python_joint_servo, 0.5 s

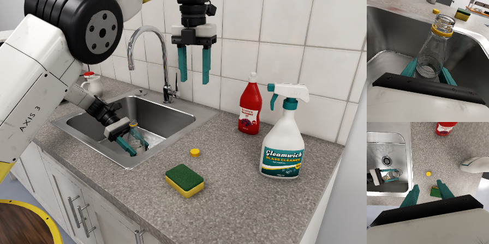R joints -1 43 15 43 -19 96 -5, 721 -129 1165, 0 0 -100, 26 -97 0, 55. L joints 32 63 20 79 37 60 -130, 682 121 843, 8 -86 -50, -100 -9 0, 58. Camera 182 -557 1384, 66 59 -46, 65 -76 -4
right.servo_j([-0.023, 0.758, 0.256, 0.746, -0.332, 1.676, -0.084])
right.gripper.move(0.055)
left.servo_j([0.550, 1.097, 0.342, 1.382, 0.646, 1.053, -2.274])
left.gripper.move(0.058)

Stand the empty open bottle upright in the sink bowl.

right.servo_j([-0.024, 0.760, 0.255, 0.742, -0.332, 1.677, -0.084])
left.servo_j([0.550, 1.124, 0.341, 1.367, 0.642, 1.044, -2.283])
left.gripper.move(0.048)
